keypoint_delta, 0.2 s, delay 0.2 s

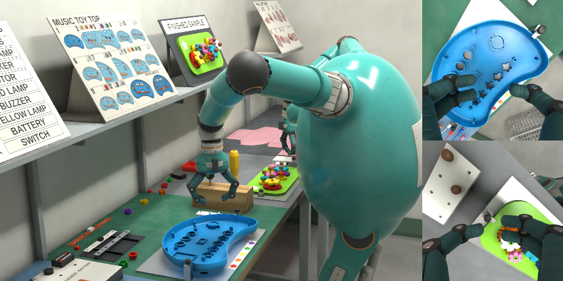R 287 609 2102, 0 100 0, 33 0 -94, 23, tips 0 -21 130, 12 19 131, -12 19 130. L -10 554 1457, 0 100 0, 98 0 22, 44, tips 0 31 129, 12 -30 130, -12 -30 131. Base. Camera 677, -1 25 97, 100 3 0

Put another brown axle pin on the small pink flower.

R525516574508500506492500493t500500500i500501500m500500500 L500500500496500499505500501t500499500i500501500m500501500 B500500500
